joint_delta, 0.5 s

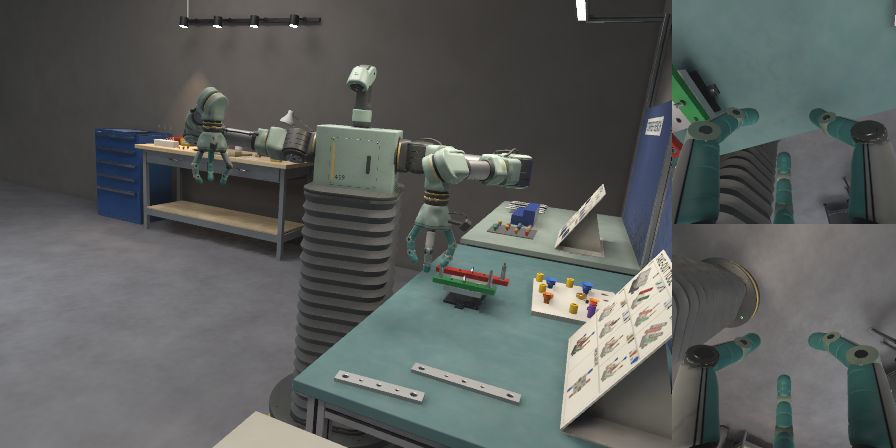R joints 126 88 -99 129 -127 142 -102, 283 -420 270, 0 0 -100, 1 -100 0, 63, tips 0 -39 147, 34 20 147, -34 20 147. L joints 92 51 -90 100 -125 111 11, 500 291 160, 0 0 -100, 100 -3 0, 66, tips 0 41 147, 35 -20 147, -35 -20 147. Torso joints 407. Base. Camera 1710 318 513, -95 -21 -23, -24 97 7

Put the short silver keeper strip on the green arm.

R502502501503499503499499t500499500i500500500m500500500 L501502501504500501502499t500499500i500500500m500500500 B621437500
